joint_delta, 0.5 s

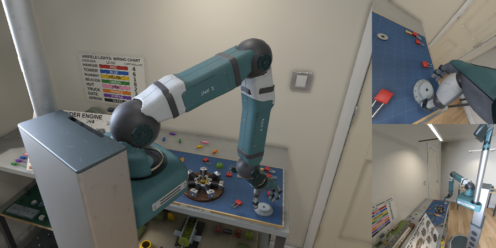R joints 22 64 117 -38 -2, 495 -161 53, -1 -2 -100, 94 -35 0, 64, tips 15 7 124, 23 87 126, 6 86 125. Torso joints 838. Base. Camera -278 -458 794, 66 59 -47, 66 -75 -1

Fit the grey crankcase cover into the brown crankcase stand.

R500537474489500487t500506500i501498500m500497500 B500500500
